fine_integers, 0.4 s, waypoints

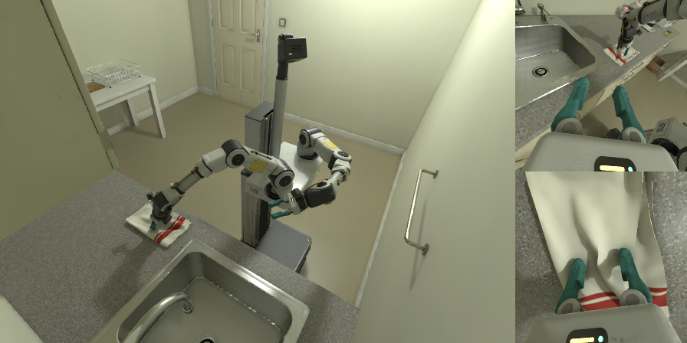R -292 -601 929, -41 -2 -91, -4 100 0, 48. L 156 -417 1113, -72 -60 -35, -65 76 4, 36. Camera 415 -995 1837, -38 66 -65, 85 52 3
-29232,-60117,92896,481,-27195,154,4813,15563,-41697,111262,7001,-18190,4392,3573

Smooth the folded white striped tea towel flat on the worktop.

-29232,-59601,92585,475,-27218,95,7200,15544,-41726,111270,7006,-18196,4392,3573
